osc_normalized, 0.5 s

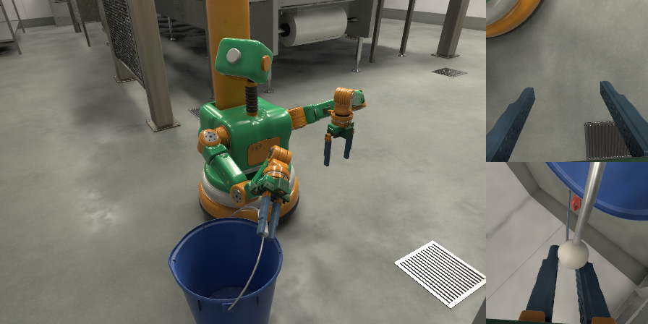R 527 -240 361, 70 -63 -33, 32 69 -64, 18. L 277 208 288, 0 0 -100, 0 100 0, 80. Camera 1009 -536 893, -76 39 -52, 48 88 -4

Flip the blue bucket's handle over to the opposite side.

[-0.040, -0.082, 0.070, 0.182, -0.093, -0.008, 0.63, 0.000, 0.000, 0.000, 0.000, 0.000, 0.000, -1.00]
